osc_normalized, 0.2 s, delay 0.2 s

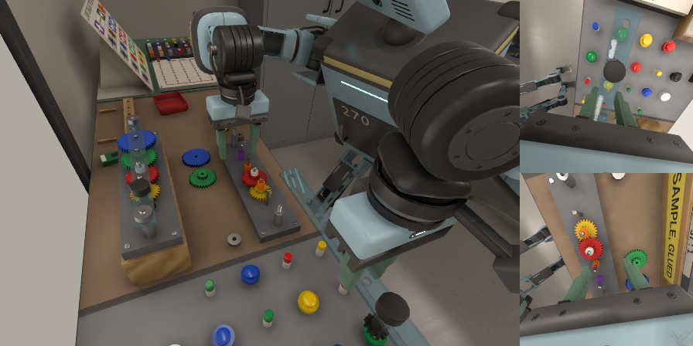R 499 -90 110, 0 0 -100, 96 -29 0, 58. L 570 255 172, 0 0 -100, 96 -30 0, 29. Base. Camera 771 291 458, -50 -56 -66, -77 63 5

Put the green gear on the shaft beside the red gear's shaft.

[0.125, -0.146, -0.119, 0.003, 0.006, 0.002, -0.48, 0.000, 0.000, 0.000, 0.000, 0.000, 0.000, 0.68, 0.000, 0.000, 0.000]
